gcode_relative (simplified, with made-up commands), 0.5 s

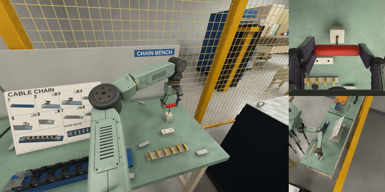R 674 -356 120, 2 -1 -100, -10 -99 1, 79. Base. Head -20 31. Camera 240 -31 502, 80 -29 -52, -34 -94 0

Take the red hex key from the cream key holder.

G91 G1 X-2.1 Y4.8 Z80.9 A-0.1 B0.0 C3.8 S69.7
